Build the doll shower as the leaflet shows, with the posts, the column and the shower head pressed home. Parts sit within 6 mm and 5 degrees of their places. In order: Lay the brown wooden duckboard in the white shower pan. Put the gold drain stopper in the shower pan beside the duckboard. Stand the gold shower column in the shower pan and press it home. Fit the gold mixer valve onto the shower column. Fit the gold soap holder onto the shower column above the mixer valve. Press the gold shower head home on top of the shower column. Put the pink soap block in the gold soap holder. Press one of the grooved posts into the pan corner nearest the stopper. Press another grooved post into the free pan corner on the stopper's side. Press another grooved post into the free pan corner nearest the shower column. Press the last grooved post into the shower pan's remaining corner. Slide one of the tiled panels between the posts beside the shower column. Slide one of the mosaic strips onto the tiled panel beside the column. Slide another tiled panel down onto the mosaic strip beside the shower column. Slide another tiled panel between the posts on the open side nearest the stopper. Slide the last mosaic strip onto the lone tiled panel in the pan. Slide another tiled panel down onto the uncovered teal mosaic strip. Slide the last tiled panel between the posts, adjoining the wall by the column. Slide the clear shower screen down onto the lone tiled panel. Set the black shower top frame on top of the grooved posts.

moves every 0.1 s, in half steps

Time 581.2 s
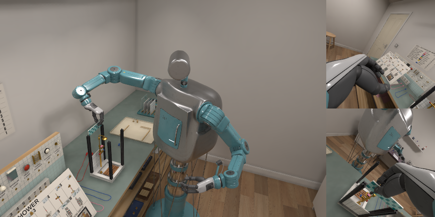C527 R411698570505600496593494465000t515539624i522553625m504554625e427638630 L541713466416526548549500587031t515477625i521430625m504430625e623703530

hold
hold
hold
R500504500
R500508500
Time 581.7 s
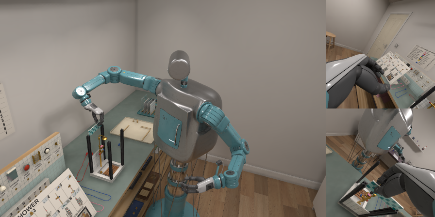C527 R411699570505600496593494465000t515539624i522553625m504554625e427639630 L541713466416526548549500587031t515477625i521430625m504430625e623703530

R500514500
R500516500
R500520500
R500524500
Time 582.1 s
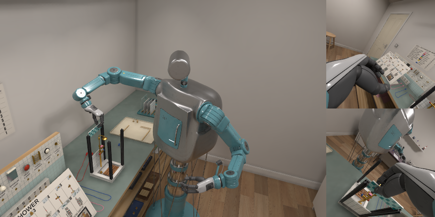C527 R411702570505600496593494464000t515539624i522553625m504554625e426640630 L541713466416526548549500587031t515477625i521430625m504430625e623703530

R500530500
R500534500e498506494
R500536500500500502500t503513496
R500536500
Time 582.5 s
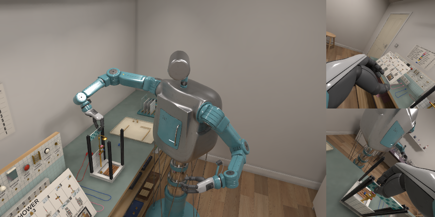C527 R411709570505600496593494465000t515539624i522553625m504554625e426642629 L541713466416526548549500587031t515477625i521430625m504430625e623704529

R502536502
R500536502
R500536500e500526498
R500536500
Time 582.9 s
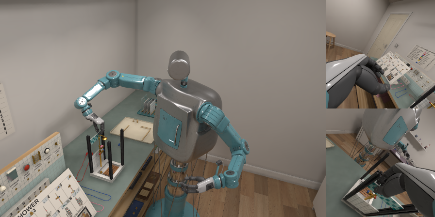C527 R411717570504600496593495465000t516540625i522553625m504554625e426646628 L541713466416526548549500587031t515477625i521430625m504430625e623703529

R500538500
R500538500
R500536500
R500536500
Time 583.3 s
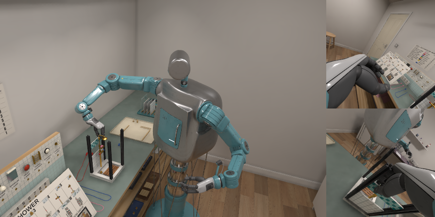C527 R411725570504600496593495465000t516540625i522553625m504554625e425651626 L541713466416526548549500587031t515477625i521430625m504430625e623703530

R500536500
R500534500
R500528500
R500520500
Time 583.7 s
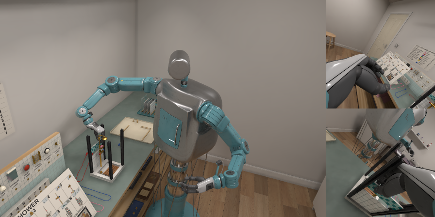C527 R411732570504600496593495465000t516540625i522553625m504554625e425654624 L541713466416526548549500587031t515477625i521430625m504430625e623703530

Re498498496
hold
hold
hold
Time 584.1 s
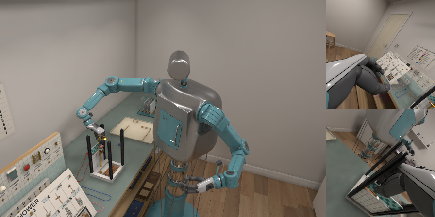C527 R411734570504600496593495465000t516540625i522553625m504554625e425654624 L541713466416526548549500587031t515477625i521430625m504430625e623704529

hold
R500504500
R500506500
R500508500t501513495m500496498
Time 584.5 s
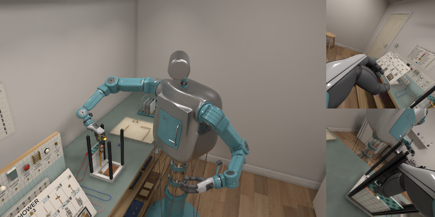C527 R411734570504600496593495464000t516540625i522553625m504554625e425655624 L541713466416526548549500587031t515477625i521430625m504430625e623704529

R500510502
R498510502500502498500
R498510500
R498510500
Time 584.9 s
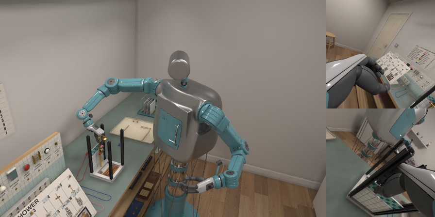C527 R411736570505600496593494464000t516540624i522553625m504554625e425656623 L541713466416526548549500587031t515477625i521430625m504430625e623704529

R500510500
R500510500
R500508500
hold
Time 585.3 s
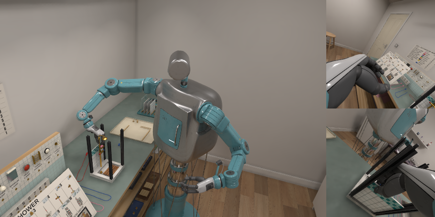C527 R411738570505600496593494464000t516540624i522553625m504554625e425657622 L541713466416526548549500587031t515477625i521430625m504430625e623704529

hold
hold
R498502500
Rt501510497i499494498m500497499
R500502500t500503499i499498499m500499499
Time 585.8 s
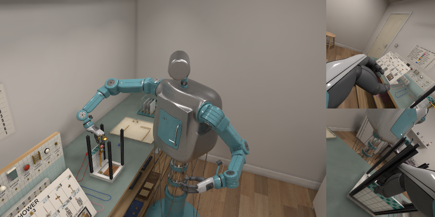C527 R411738570505600496593494464000t516540624i522553625m504554625e425657622 L541713466416526548549500587031t515477625i521430625m504430625e623704529

Rt500499500i500501500m500501500
Rt500499500i500501500m500501500
Rt500498500i501502500m500502500
Rt500498500i500502500m500503500
Rt500497500i500503500m500503500
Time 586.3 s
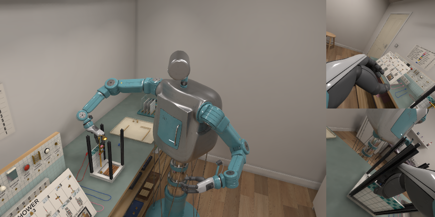C527 R411739570505600496593494464004t515537625i522556625m504557625e425657622 L541713466416526548549500587031t515477625i521430625m504430625e623704529

hold
hold
Ri500501500
hold
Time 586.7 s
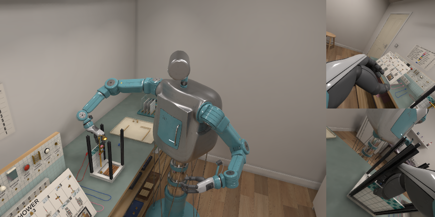C527 R411739570505600496593494464008t515535625i522558625m504559625e425657622 L541713466416526548549500587031t515477625i521430625m504430625e623704529

Ri499501500
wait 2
R500498502
R500494502
R500490500
R500486500
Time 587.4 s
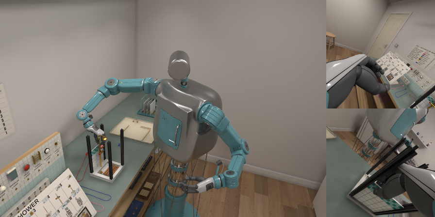C527 R411737570505600496593494464009t515535625i521559625m504559625e425657623 L541713466416526548549500587031t515477625i521430625m504430625e623704529

R500484502
R502482502
R502478500
R500472500
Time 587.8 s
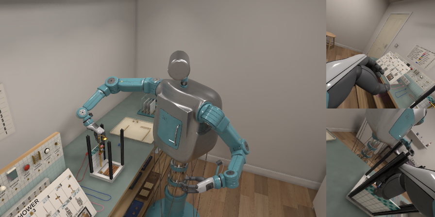C527 R411734571505600496593494464009t515535625i521559625m504559625e425655624 L541713466416526548549500587031t515477625i521430625m504430625e623704529

R500462500e498478506
R500454500
R500448500
R500446502
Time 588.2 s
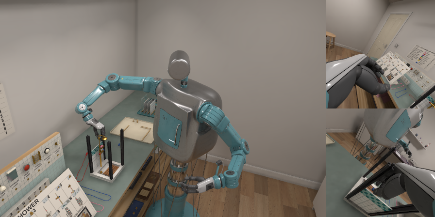C527 R411724571505600496593494464009t515535625i521559625m504559625e425650627 L541713466416526548549500587031t515477625i521430625m504430625e623703530

R498444500500498498500
R498446500
R500446500e503474508
R502446500
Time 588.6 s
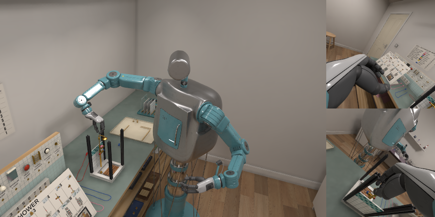C527 R411712571505600496593494464009t515535625i521559625m504559625e426645629 L541713466416526548549500587031t515477625i521430625m504430625e623703529

R502446500
R500448498m500501500
R498450496
R498454496
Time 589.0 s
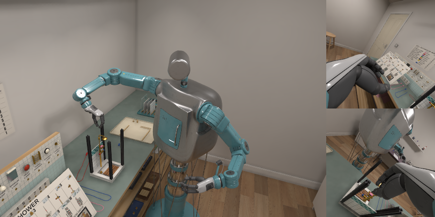C527 R411701570505600496593494465009t515535625i521559625m504559625e427641631 L541713466416526548549500587031t515477625i521430625m504430625e623703529

R498464496
R498478498
R500490498
R500496498
